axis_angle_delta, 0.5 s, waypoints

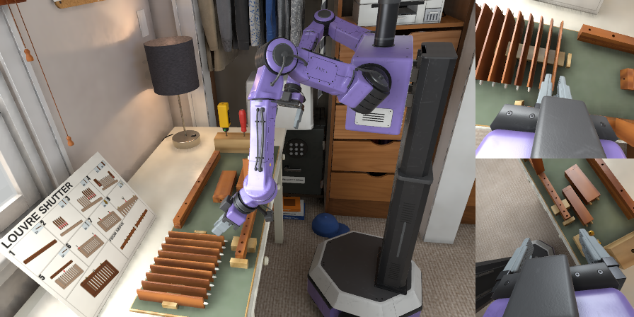R 371 78 201, 7 64 -77, 99 -12 -1, 94. L 414 585 81, 63 14 -76, 22 -98 0, 15. Base. Camera 5 1208 746, 40 -77 -50, -91 -41 -9

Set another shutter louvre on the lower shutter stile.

right position: 0.0 0.0 0.0
left position: 0.0 0.0 -5.0; rotation: -0.01 0.01 1.00 0.5
base: 0.0 0.0 0.0
